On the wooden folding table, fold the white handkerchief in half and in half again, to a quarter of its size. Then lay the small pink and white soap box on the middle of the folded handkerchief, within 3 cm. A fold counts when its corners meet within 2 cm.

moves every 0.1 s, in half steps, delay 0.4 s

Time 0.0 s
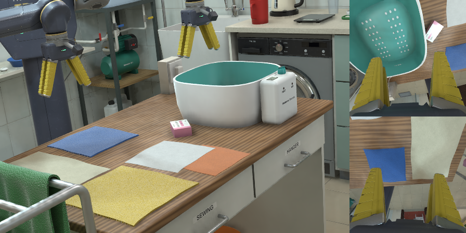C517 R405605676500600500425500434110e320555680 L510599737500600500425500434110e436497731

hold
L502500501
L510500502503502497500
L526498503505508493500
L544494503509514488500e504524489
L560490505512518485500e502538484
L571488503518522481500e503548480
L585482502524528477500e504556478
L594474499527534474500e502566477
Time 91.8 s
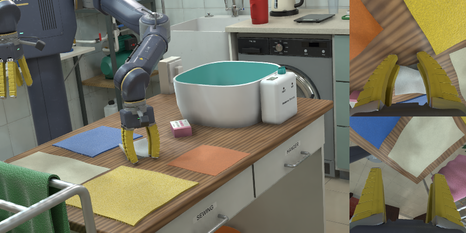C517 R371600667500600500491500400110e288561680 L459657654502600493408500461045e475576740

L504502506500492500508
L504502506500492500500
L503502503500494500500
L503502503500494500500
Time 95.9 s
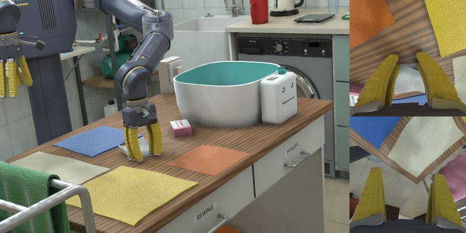C517 R371600667500600500491500400110e288561680 L462657657504600494416500445042e477575741

L497504501500500500490
hold
L499504502500502500507
hold
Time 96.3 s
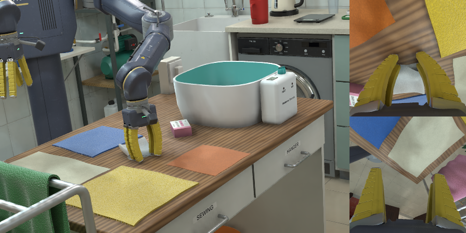C517 R371600667500600500491500400110e288561680 L462657657504600495416500445041e477575741

hold
hold
L500504500500500500497
hold
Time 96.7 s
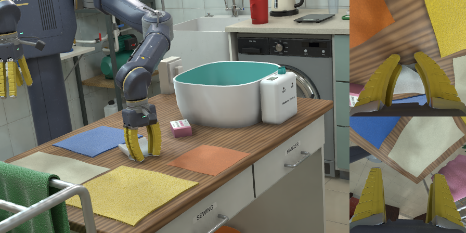C517 R371600667500600500491500400110e288561680 L461657657504600494416500446033e477575741

hold
hold
hold
hold
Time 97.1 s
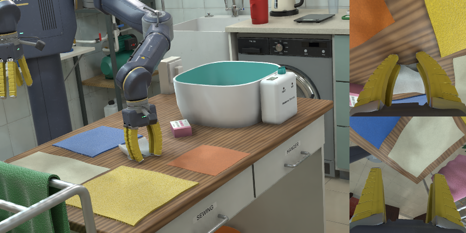C517 R371600667500600500491500400110e288561680 L462657657504600495416500446040e477575741

L496504499
L493504497500500500505
L491504496500502500500
L493502497500502500508
L494502498
L496504499500502500512
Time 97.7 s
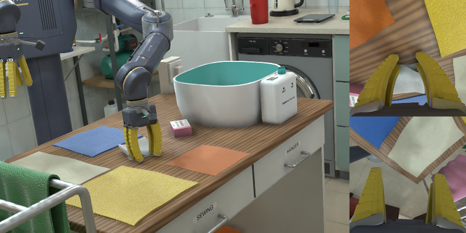C517 R371600667500600500491500400110e288561680 L461657657504600495416500446040e477575741

L496504499
L496502499500502500497
hold
hold
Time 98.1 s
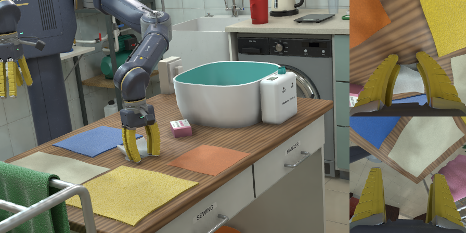C517 R371600667500600500491500400110e288561680 L460657656504600495415500447052e476575740

L499504502497500501508
hold
L499504502500500500500
hold
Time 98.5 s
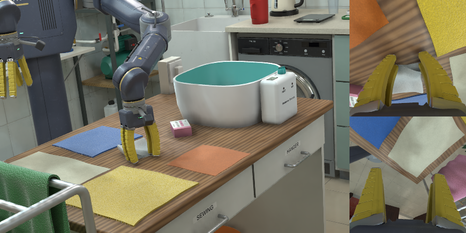C517 R371600667500600500491500400110e288561680 L459657656504600495415501448053e475575740

hold
hold
L501480498
L503460497499502502503
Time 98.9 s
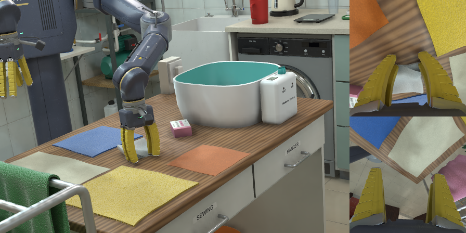C517 R371600667500600500491500400110e288561680 L459657656504600494415500448052e476575740

L507454503497512501500
L508468514497524503508e535478520
L511480523495540502500
L513488528492554504513
